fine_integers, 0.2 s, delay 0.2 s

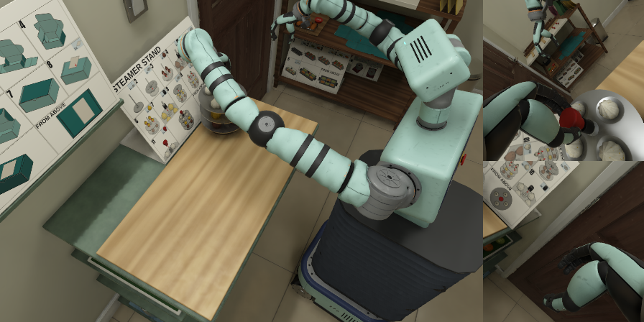R 643 -230 1026, 0 0 -100, 99 13 0, 43, tips 13 12 104, 20 67 105, 5 68 106. L 666 102 1059, 0 0 -100, -11 99 0, 27, tips 14 -20 104, 20 -60 105, 5 -59 105. Base. Camera 126 767 1795, 33 -49 -81, -82 -58 1
64331,-22960,102627,20686,23627,54,4317,1296,1157,10443,2010,6716,10511,527,6751,10568,66581,10228,105924,1773,-31353,20,2706,1392,-2006,10416,2025,-5994,10528,546,-5950,10518,0,0,0

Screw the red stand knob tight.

64388,-22933,102581,20683,23631,42,4335,1310,1134,10443,2008,6734,10512,521,6679,10559,66523,10329,105892,2226,-31284,-43,3218,1415,-1723,10448,2047,-6284,10545,547,-6314,10540,0,-1,2
